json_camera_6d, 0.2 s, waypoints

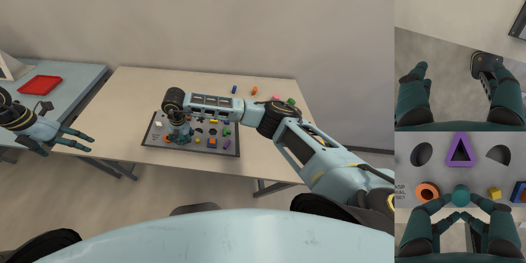R -70 37 584, 0 58 82, 99 10 -7, 28, tips 19 -21 131, 19 23 131, -19 8 127, -19 -7 127. L -435 50 442, 0 55 83, 99 -10 7, 112, tips 19 66 131, 19 -66 131, -19 -66 131, -19 66 131. Base. Camera 561, 0 -55 -83
{"right": {"position": [-0.070, 0.037, 0.584], "rotation": [0.125, -0.811, 0.572, 0.992, 0.102, -0.073], "gripper": 0.028, "thumb": [0.019, -0.021, 0.131], "index": [0.019, 0.023, 0.131], "middle": [-0.019, 0.008, 0.127], "ring": [-0.019, -0.007, 0.127]}, "left": {"position": [-0.435, 0.050, 0.442], "rotation": [-0.126, -0.827, 0.548, 0.992, -0.104, 0.071], "gripper": 0.112, "thumb": [0.019, 0.066, 0.131], "index": [0.019, -0.066, 0.131], "middle": [-0.019, -0.066, 0.131], "ring": [-0.019, 0.066, 0.131]}, "base": [0.000, 0.000, 0.000]}

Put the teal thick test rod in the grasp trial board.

{"right": {"position": [-0.070, 0.038, 0.585], "rotation": [0.125, -0.812, 0.571, 0.992, 0.102, -0.072], "gripper": 0.013, "thumb": [0.019, -0.010, 0.128], "index": [0.019, 0.006, 0.126], "middle": [-0.019, 0.006, 0.126], "ring": [-0.019, -0.006, 0.126]}, "left": {"position": [-0.435, 0.051, 0.441], "rotation": [-0.126, -0.827, 0.547, 0.992, -0.103, 0.072], "gripper": 0.112, "thumb": [0.019, 0.066, 0.131], "index": [0.019, -0.066, 0.131], "middle": [-0.019, -0.066, 0.131], "ring": [-0.019, 0.066, 0.131]}, "base": [0.000, 0.000, 0.000]}
